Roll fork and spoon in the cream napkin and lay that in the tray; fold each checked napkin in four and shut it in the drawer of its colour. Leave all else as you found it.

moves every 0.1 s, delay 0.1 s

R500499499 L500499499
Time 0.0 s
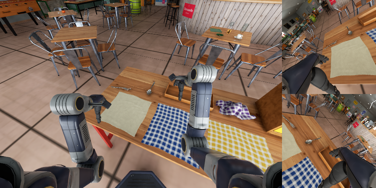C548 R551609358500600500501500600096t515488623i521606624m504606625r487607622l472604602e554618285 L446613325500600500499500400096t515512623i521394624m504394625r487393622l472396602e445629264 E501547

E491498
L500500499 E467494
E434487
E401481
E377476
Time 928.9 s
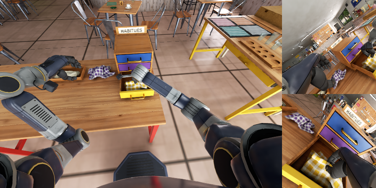C555 R486631371499600508484492598000t515544622i519559625m504557625r487553622l473555609e558604304 L421582341512587548479549416040t515481624i521426625m504426625r488425622l472423609e426619271 E494554

R500484498
R501482499502500501500
R501481499502500501500i501482493
R501481499502500500500
R500481498502500500500
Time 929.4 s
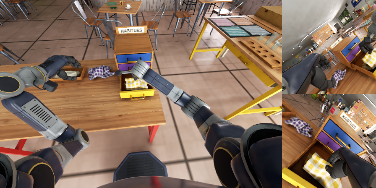C555 R487622371498599511484489598000t516544622i520559625m504557625r487552622l473555609e558602306 L421582341512587548479549416040t515481624i521426625m504426625r488425622l472423609e426619271 E494554

R501480498503500500500
R501479498503500500500e501492506
R501478498503500501500e502491506
R500477497504500501500e501492505
R500476496505500501500e500494505
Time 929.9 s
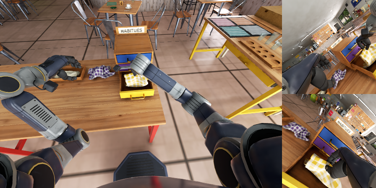C555 R486611371497599517484483597000t516544622i521559626m504557625r487553622l473555609e558598309 L421582341512587548479549416040t515481624i521426625m504426625r488425622l472423609e426619271 E494554

R499475495505499501500e500494505
R500474495505499501500e500493505
R500474495506499501500e500492505
R500474495506499501500
R500476495506499501500
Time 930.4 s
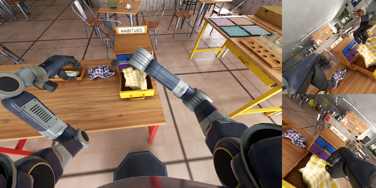C555 R486597369495596527483473595000t516544622i521559626m504557625r487552622l473555609e559595311 L421581341512587548479549416040t515481624i521426625m504426625r488425622l472423609e426619271 E494554

R500477495505499501500
R500479496505499500500
R500482496504499500500
R500485496503500501500
R500488496503500501500
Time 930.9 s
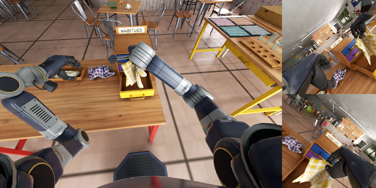C555 R486586368494594535482465592000t516544622i521559626m504557625r487552622l473555609e558592313 L421581341512587548479549416040t515481624i521426625m504426625r488425622l472423609e426619271 E494554

R500493497
hold
R501499499
Rt502523489
hold
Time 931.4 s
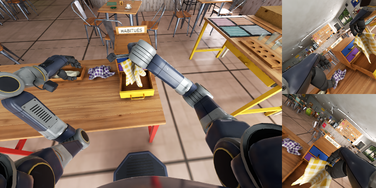C555 R485584367493593537482463591000t516544622i521559626m504557625r487552622l473555609e558591313 L421581341512587548479549416040t515481624i521426625m504426625r488425622l472423609e426619271 E494554

Rl499499500
Rm500492496
Rt502523488
hold
hold
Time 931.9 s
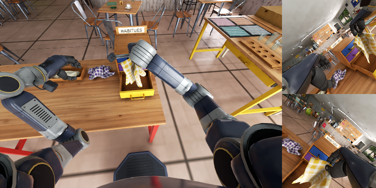C555 R486584367493593537482463591000t516544622i521559626m504557625r487552622l472554609e558591313 L421581341512587548479549416040t515481624i521426625m504426625r488425622l472423609e426619271 E494554

hold
hold
hold
hold
hold
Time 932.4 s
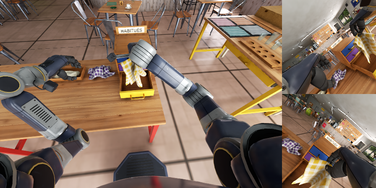C555 R486584367493593537482463591000t516544622i521559626m504557625r487552622l472554609e558591313 L421581341512587548479549416040t515481624i521426625m504426625r488425622l472423609e426619271 E494554

hold
hold
hold
hold
hold
hold
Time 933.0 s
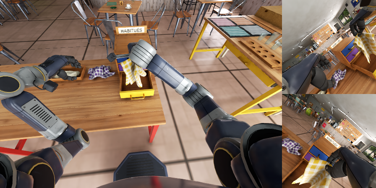C555 R486584367493593537482463591000t516544622i521559626m504557625r487552622l472554609e558591313 L421581341512587548479549416040t515481624i521426625m504426625r488425622l472423609e426619271 E494554

R501494499 L502501501499500497500
R501487499 L505503503497500494500
R501482499e499487507 L506504504496501491500
R500480499 L507504505495501490500
R501478499 L507505506495501489500
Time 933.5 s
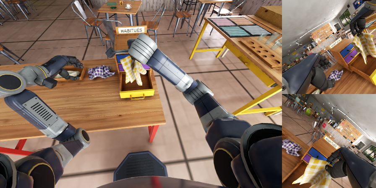C555 R486577367493593537482463591000t516544622i521559626m504557625r487552622l472554609e557586316 L423583343523587543484547413040t515481624i521426625m504426625r488425622l472423609e427619272 E494554

R500478498 L508505506494501489500
R500480498 L509506506494501488500
R500482499 L509507507493501487500
R501486499 L509508507493501486500
R501491499 L510507507493501486500
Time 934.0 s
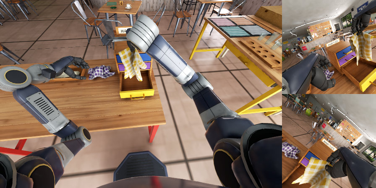C555 R486567367493593537482463591000t516544622i521559626m504557625r487552622l472554609e554580319 L428587347545584532493539408040t515481624i521426625m504426625r488425622l472423609e429619274 E494554

R501495499 L511508508493501485500
L510508509493501485500
L510508508492501485500
L511508508492501485500
L511509508493501485500
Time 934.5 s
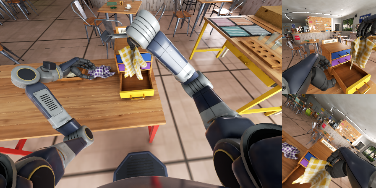C555 R486566367493593537482463591000t516544622i521559626m504557625r487552622l472554609e554579319 L435591351568571519500526403040t515481624i521426625m504426625r488425622l472423609e431619274 E494554

L511509507493501485500
L511509507493501486500
L510508508493501487500
L509508507493501487500
L509508506494501487500
